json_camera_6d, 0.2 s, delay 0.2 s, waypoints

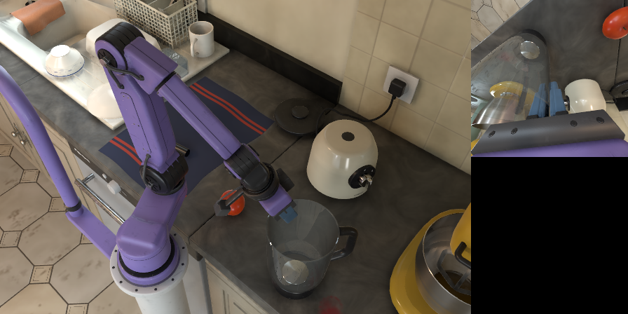R 105 112 950, 44 49 76, -48 -59 65, 10. Camera 971, -2 -65 -76
{"arm": {"position": [0.105, 0.112, 0.950], "rotation": [-0.764, 0.645, 0.026, -0.475, -0.589, 0.653], "gripper": 0.010}}

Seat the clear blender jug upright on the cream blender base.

{"arm": {"position": [0.106, 0.081, 0.923], "rotation": [-0.769, 0.639, 0.030, -0.472, -0.598, 0.648], "gripper": 0.000}}
